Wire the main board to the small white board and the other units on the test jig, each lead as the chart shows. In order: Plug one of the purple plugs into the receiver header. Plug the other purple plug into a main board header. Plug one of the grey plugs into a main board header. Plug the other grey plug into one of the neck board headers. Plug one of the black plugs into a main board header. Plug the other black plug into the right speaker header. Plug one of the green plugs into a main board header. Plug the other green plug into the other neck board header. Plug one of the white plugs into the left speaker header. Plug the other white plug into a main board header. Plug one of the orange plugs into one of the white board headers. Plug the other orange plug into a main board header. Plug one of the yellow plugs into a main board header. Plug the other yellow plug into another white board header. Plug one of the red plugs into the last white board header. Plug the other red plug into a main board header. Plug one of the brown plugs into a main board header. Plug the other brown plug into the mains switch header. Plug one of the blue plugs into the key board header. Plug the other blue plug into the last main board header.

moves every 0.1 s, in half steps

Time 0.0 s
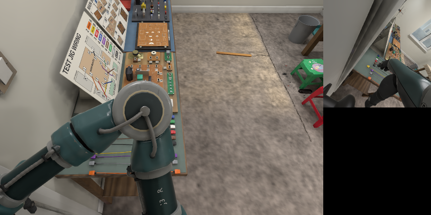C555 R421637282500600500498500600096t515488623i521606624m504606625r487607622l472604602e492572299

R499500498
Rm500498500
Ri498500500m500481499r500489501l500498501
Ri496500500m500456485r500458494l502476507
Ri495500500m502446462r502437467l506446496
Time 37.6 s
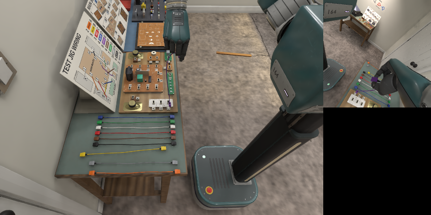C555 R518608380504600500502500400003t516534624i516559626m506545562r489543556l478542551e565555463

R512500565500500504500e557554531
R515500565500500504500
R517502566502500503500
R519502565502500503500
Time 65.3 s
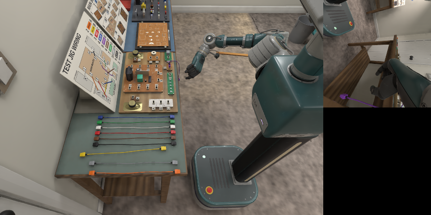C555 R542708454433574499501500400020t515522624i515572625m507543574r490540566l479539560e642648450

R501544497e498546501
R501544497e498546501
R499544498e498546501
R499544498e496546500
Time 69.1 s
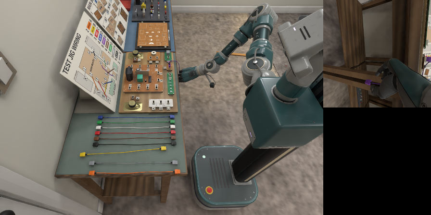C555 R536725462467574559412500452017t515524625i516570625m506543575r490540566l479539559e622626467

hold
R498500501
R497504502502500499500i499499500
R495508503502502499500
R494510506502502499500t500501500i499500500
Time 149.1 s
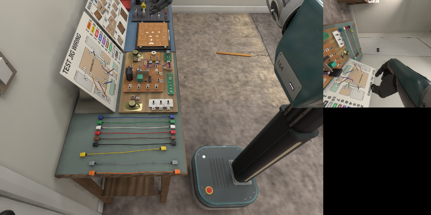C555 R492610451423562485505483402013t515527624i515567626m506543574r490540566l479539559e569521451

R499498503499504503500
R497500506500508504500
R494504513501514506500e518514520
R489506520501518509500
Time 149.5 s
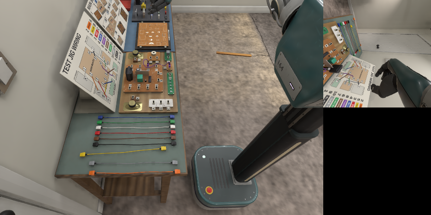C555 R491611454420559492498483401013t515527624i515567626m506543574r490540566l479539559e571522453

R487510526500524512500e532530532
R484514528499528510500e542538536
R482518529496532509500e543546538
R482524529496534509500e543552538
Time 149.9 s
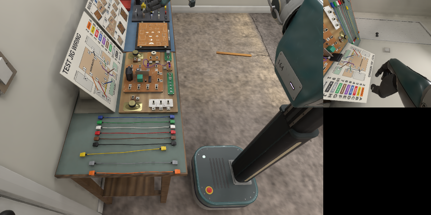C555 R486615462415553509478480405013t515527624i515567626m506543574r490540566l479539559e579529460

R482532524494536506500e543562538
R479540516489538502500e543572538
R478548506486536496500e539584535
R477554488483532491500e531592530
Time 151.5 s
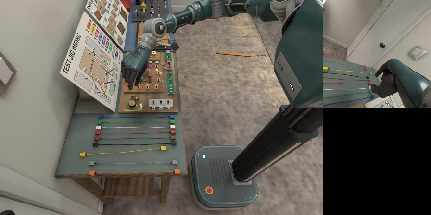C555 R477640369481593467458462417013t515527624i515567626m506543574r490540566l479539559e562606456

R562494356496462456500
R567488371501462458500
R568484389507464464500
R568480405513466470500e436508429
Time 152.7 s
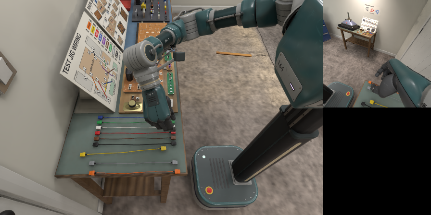C555 R511631326542591499501499400013t515527624i515567626m506543574r490540566l479539559e528608420

hold
R503498498502498499500
hold
hold
R501502497
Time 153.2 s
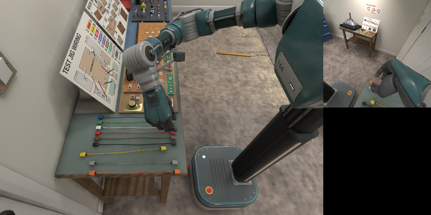C555 R512631326543590501502500400013t515527624i515567626m506543574r490540566l479539559e527608418

R501510495
R503520494499500498500
R502534492500500496500
R503544489500502493500
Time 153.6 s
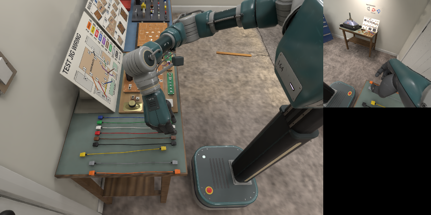C555 R512635325544590501502500400013t515527624i515567626m506543574r490540566l479539559e528610418

R504556484500502493500
R507566480500500493500
R507570480501500490500
R505570481501500490500
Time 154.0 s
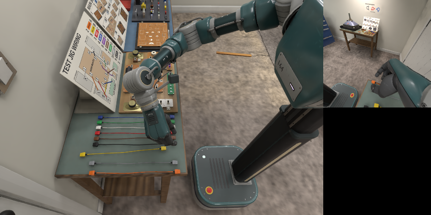C555 R513649322551586501501500400013t515527624i515567626m506543574r490540566l479539559e530616413

R506570483499500491500
R507570480499500491500
R505570481499500491500
R503572482500500493500
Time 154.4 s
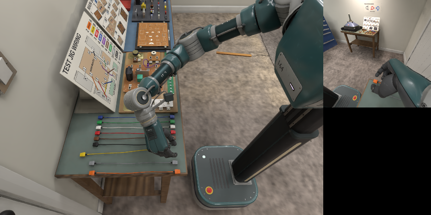C555 R514664318557582501502500400013t515527624i515567626m506543574r490540566l479539559e532622407

R503574485500502493500
R502572487501502495500
R504562491501500497500
R503550494
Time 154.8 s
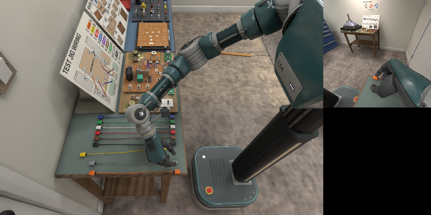C555 R514680316561579501501500400013t515527624i515567626m506543574r490540566l479539559e534626399

R502536496500500500500
R502524499
R503512501
hold
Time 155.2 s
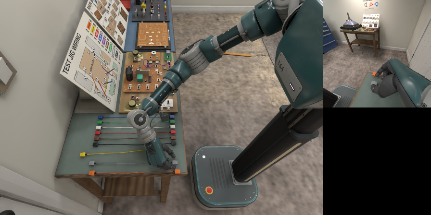C555 R514686315561579501501500400013t515527624i515567626m506543574r490540566l479539559e535628397

R502500499
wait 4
R502500499
R502506499
R502510499
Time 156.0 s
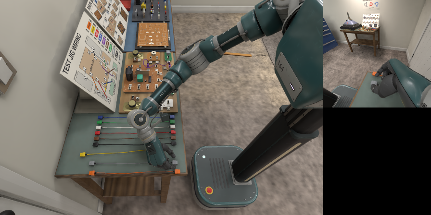C555 R514686316561579501501500400013t515527624i515567626m506543574r490540566l479539559e535628397

R502510499
R500510500
R502510499
R502510499
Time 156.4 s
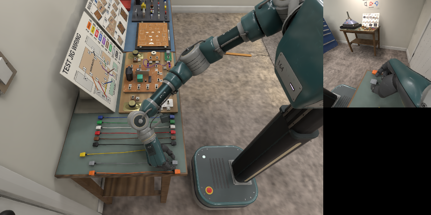C555 R514689316561579501501500400013t515527624i515567626m506543574r490540566l479539559e535628396

R502512499
R502508499
hold
R502500499
hold
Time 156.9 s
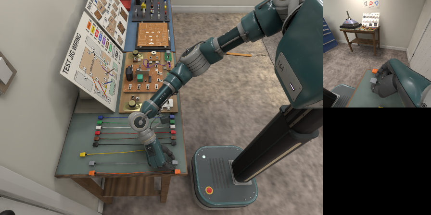C555 R514690316561579501501500400013t515527624i515567626m506543574r490540566l479539559e535629395

hold
hold
hold
R502502499
hold
R502500499
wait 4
Ri500499499
Rt500501500i500497499
Rt499504500i500495500
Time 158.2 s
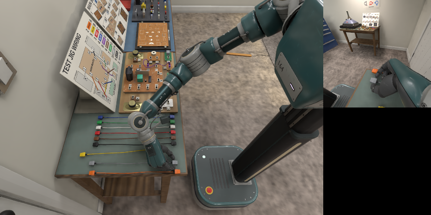C555 R514690316561579501501500400011t515528624i515565625m506543574r490540566l479539559e535629395

Rt500504500i500497500
Rt499505500i500496500
R503500498t499505500i500495500
Rt499505500
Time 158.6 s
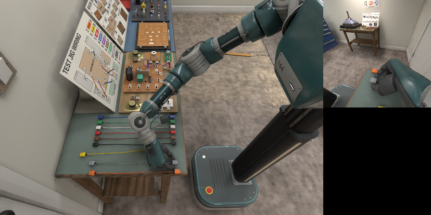C555 R514690316561579501501500400005t515531625i515560626m506543574r490540566l479539559e535629395

Rt499503500i500499500
Rt500507498i501495498r500500499
Rt501513496i502488496m500500497r500500497l500500498
Rt501516495i502486495
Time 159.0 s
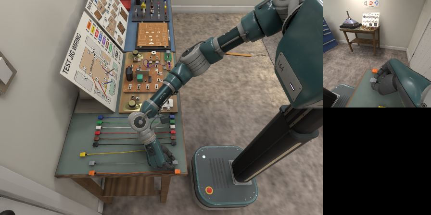C555 R514690316561579501501500400003t516533625i516559625m506543572r490540564l479539558e535629395

Rt500510497i501491497m500500497r500500497l501500497
Rt500507497i501494498m500500497r500500497
Rm500500497r500500497l501501497
Rm500500497r500500497
Rt500508498m500500497r500500497l500500498
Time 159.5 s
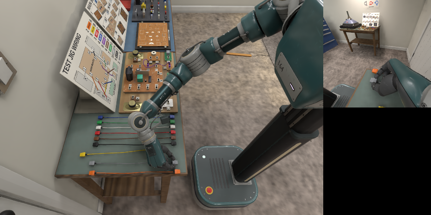C555 R514690316561579501501500400004t516533624i516559625m506544568r490540560l480540555e535629395

Rm500500497r500501497l500500498
R502496499
R504492500m500501498l500501499
R509488499
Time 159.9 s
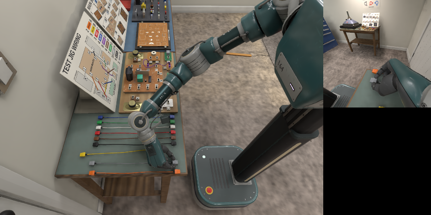C555 R514690316561579501501500400004t515533624i516560625m506544565r490541558l479540553e536629395

R515488498m500501498r499501499l500501499
R522490499
R529494497501500502500
R531500498500500504500
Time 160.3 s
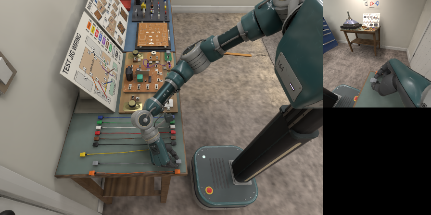C555 R518688316561580501501500400004t515533624i516560625m506545564r490542557l479541552e537629399

R532502500
R531500501
R531500498499500503500
R532504500501498506500
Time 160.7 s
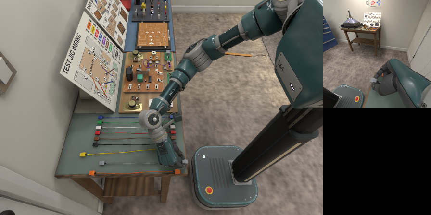C555 R525688316559581501501500400004t515533624i516560625m506545564r490542557l479541552e540631404

R531506501500498507500
R530508499500500512500
R530510499501500513500
R525510499501500513500
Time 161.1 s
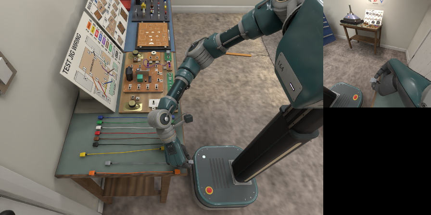C555 R531690316552585501502500400004t515533624i516560625m506545564r490542557l479541552e543632408

R518508499499500510500
R509504499499500505500t502507498r500501500
R503502498499500503500
hold
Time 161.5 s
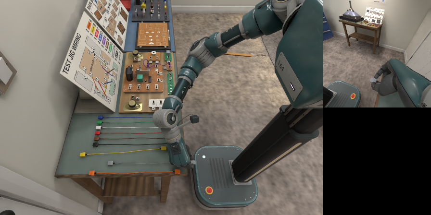C555 R532691317548588501502500400004t516533624i516560625m506545564r490542557l479541552e544632410

hold
hold
Rt500504499i500496499
Rt500501500i500499500
Rt500499500i500501500
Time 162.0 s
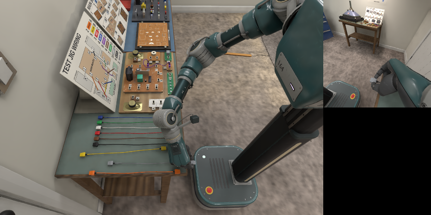C555 R533691316547588501502500400005t516532624i516560625m506545564r490542557l479541552e544632410

Rt500499500i500501500
Rt500498500i500502500
Rt500497500i499503500
Rt500495500i500505500m500500502r500500502l500499502
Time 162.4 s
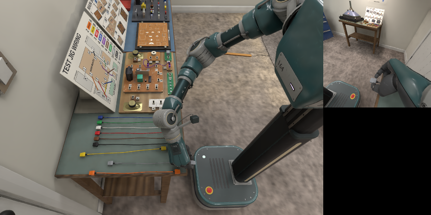C555 R533691316548588501502500400009t516530624i515563626m506545564r490542557l479541552e544632410

Rm500501504r500500504l501498503
Rt499498500i500503500m500500505r500499503l500499505
Rm500497505r500499502
Rm500498505r500498504l500499503
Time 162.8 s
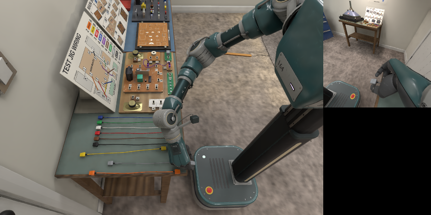C555 R533691316548588501502500400014t515526624i515567626m506544569r490542561l478539556e544632410

Rm500499504l501499502
Rr500499503l500500502
Rm500500502r500500502l500500501
Rm500501502r500500502l500500501
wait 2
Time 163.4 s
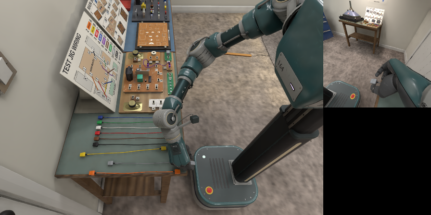C555 R533691316548588501502500400014t515526624i515567626m507544574r490540566l478539559e544632410

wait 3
R502506499501500502500
R500512500
R500516500501502502500
R500514500
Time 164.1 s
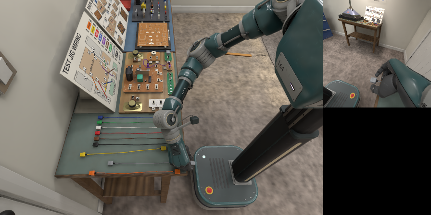C555 R532694317547588501501500400014t515526624i515567626m507544574r490540566l478539559e545633410

R502508499
hold
hold
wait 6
R503498498
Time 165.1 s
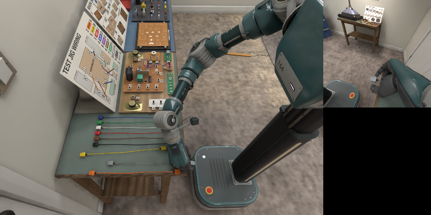C555 R532695317547589501501500400014t515526624i515567626m507544574r490540566l478539559e545633410

R506498499
hold
hold
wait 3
Rt500505500i500495500
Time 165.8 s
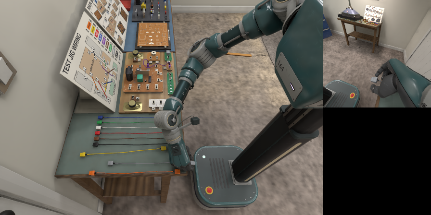C555 R533694317547589501501500400014t515527624i515567626m507544574r490540566l478539559e545633410

hold
Rt500505500i500494500
Rt500505500i501494500
Rt500504500i501494500
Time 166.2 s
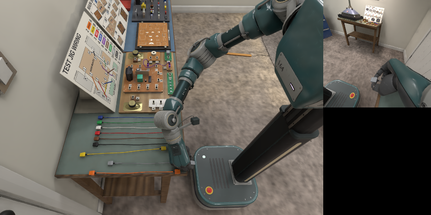C555 R533694317547589501501500400005t515532625i516561626m507544574r490540566l478539559e545633410

Rt500501499i500498499
Rt501505498i501494498m500500499r500500499l500501499
Rt501510497i501490497m500500497r500500497l501501497
Rt501511497i501490497
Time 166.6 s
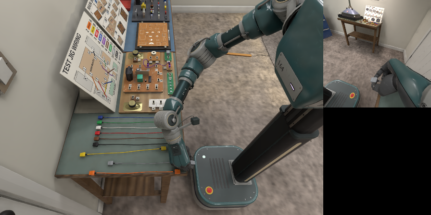C555 R533694317547589501501500400004t515533624i516559626m507544572r490540564l479539557e545633410

Rm500500497r500500497l501501497
Rm500500497r500500497
Ri502490497m500500497l500500498
Rm500500497r500500497l500500498
Rt502517495i503484494m500500497l500500498
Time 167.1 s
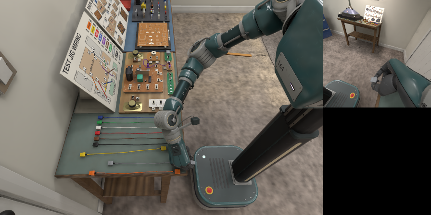C555 R533694317547589501501500400004t515533624i516559626m507544568r490540560l479540554e545633410

Rt503525490i504476489m500500497r500501497l500501498
Rt503525490m500500497l500501498
Rt503526490i504475489m500500497r500501498
Rr500501499l500501499
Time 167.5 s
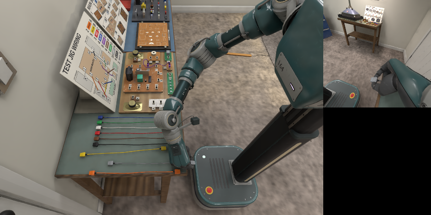C555 R533694317547589501501500400003t515534624i516559626m507544565r490541557l478541552e545633410

Rm500501498r500501499
hold
hold
R502492499r499501499
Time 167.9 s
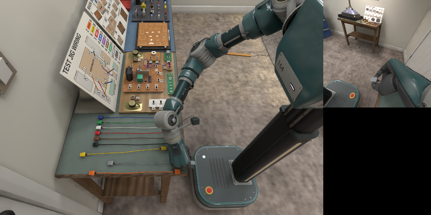C555 R533694317547588501501500400003t515534624i516559626m507545563r490542557l478542551e545633410

R501484497
R499476498499500503500
R497470499
R495460499501500502500
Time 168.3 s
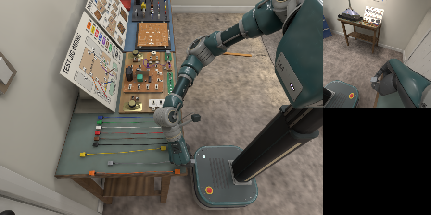C555 R532688317545589500501500400003t515534624i516559626m507545563r490542556l478542551e544632412

R491454496500498504500
R487446498
R486438499500500504500
R481436499500500507500
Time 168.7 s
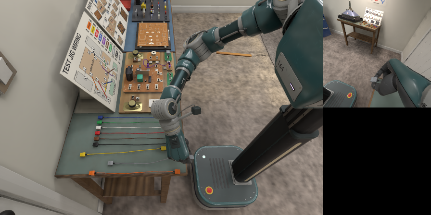C555 R528676317542591501502500400003t515534624i516559626m507545563r490542556l478542551e540628414

R476440498501500509500
R474440499501500509500
R476438498500500507500
R476438498500500507500
